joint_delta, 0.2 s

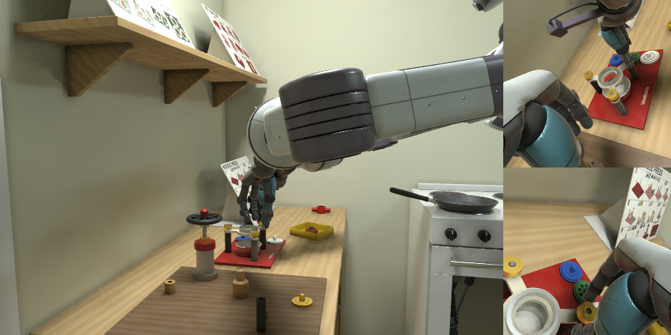R joints 87 39 -87 98 39 -95 110, 755 -196 112, 0 1 -100, 64 -76 -1, 19, tips 22 30 153, 23 85 155, 8 54 93. L joints 95 45 -91 112 57 -54 38, 677 49 188, 0 0 -100, -80 60 0, 49, tips 21 -23 153, 30 -93 155, 6 -93 154. Torso joints 520. Base. Camera 281 1089 457, 37 -92 -12, -93 -37 -1

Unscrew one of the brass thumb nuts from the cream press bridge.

R498490502489502480514501t500500500i500500500m500500500 L499500499499500501500501t500500500i500501500m500501500 T501 B500500500
